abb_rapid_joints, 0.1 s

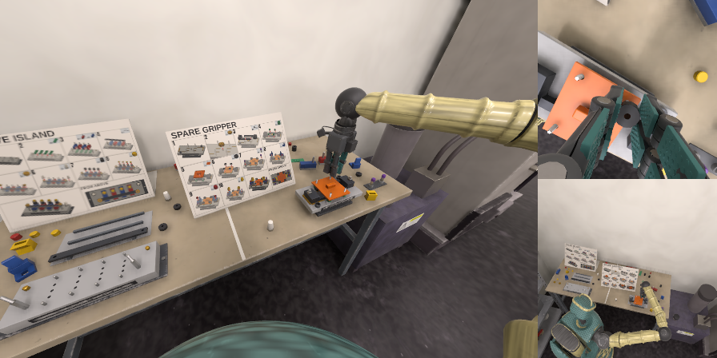R joints 121 51 69 111 -71 -87 -164, 680 -231 116, 0 0 -100, 63 -78 0, 21. Torso joints 503. Base. Camera 136 0 503, 78 1 -63, 1 -100 0
MoveAbsJ [121.0,51.3,69.0,110.7,-71.1,-87.0,-163.8], vmax, fine, tool0;
g_MoveTo 20.8;
Set_torso [502.8];
Set_base [0.0,0.0,0.0];

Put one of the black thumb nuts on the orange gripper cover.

MoveAbsJ [120.8,51.4,68.8,111.0,-71.3,-86.6,-163.7], vmax, fine, tool0;
g_MoveTo 0.0;
